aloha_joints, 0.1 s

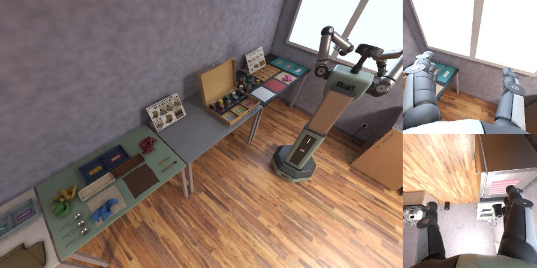R joints 139 10 -145 102 -81 34 160, 505 -304 491, -10 -56 -82, 99 -17 0, 126, tips 0 -76 145, 23 74 147, 0 74 147, -23 74 147. L joints 153 25 -130 131 -74 -39 -69, 616 198 692, 97 17 -17, 18 -98 0, 126, tips 0 76 145, 23 -74 147, 0 -74 147, -23 -74 147. Torso joints 922. Base. Camera -1906 107 1618, 50 41 -76, 63 -78 -1
[2.675, 0.440, -2.268, 2.288, -1.287, -0.683, -1.213, 1.00, 0.000, 0.076, 0.145, 0.023, -0.074, 0.147, 0.000, -0.074, 0.147, -0.023, -0.074, 0.147, 2.428, 0.170, -2.539, 1.787, -1.416, 0.600, 2.788, 1.00, 0.000, -0.076, 0.145, 0.023, 0.074, 0.147, 0.000, 0.074, 0.147, -0.023, 0.074, 0.147, 0.922, 0.000, 0.000, 0.000]

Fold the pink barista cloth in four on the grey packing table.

[2.677, 0.442, -2.268, 2.292, -1.289, -0.682, -1.211, 1.00, 0.000, 0.076, 0.145, 0.023, -0.074, 0.147, 0.000, -0.074, 0.147, -0.023, -0.074, 0.147, 2.431, 0.170, -2.537, 1.791, -1.416, 0.600, 2.792, 1.00, 0.000, -0.076, 0.145, 0.023, 0.074, 0.147, 0.000, 0.073, 0.147, -0.023, 0.073, 0.147, 0.922, 0.049, 0.015, 0.119]
